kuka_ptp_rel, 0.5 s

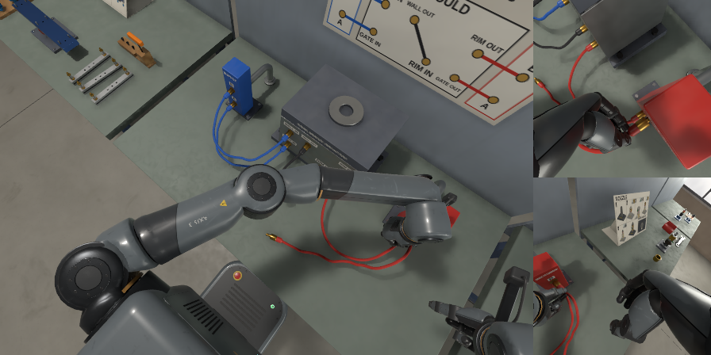R joints 91 111 -73 123 -84 96 -68, 408 -300 326, 4 35 -93, 22 -92 -34, 30, tips 17 23 123, 26 70 124, 6 70 124, -13 40 67. L joints 90 0 -80 38 -87 73 -33, 560 -247 141, 9 -70 -71, -2 -71 70, 1, tips 17 -38 125, 24 -57 125, 6 -53 126, -13 -40 59. Torso joints 716. Base. Camera 250 7 871, 27 22 -94, 63 -78 0

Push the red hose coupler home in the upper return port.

R: PTP_REL {A1 -0.02, A2 -0.09, A3 -0.01, A4 -0.03, A5 -0.01, A6 -0.02, A7 0.04}
R: GRIP(30.5)
L: PTP_REL {A1 0.06, A2 -0.29, A3 0.20, A4 -1.62, A5 0.23, A6 0.17, A7 -1.38}
L: GRIP(0.0)
L: SET_thumb({thumb_x -3.1, thumb_y 22.4, thumb_z 11.5})
L: SET_index({index_x 1.0, index_y -11.5, index_z 4.5})
L: SET_middle({middle_x 0.0, middle_y -11.8, middle_z 7.3})
L: SET_ring({ring_x -0.2, ring_y -0.7, ring_z 2.3})
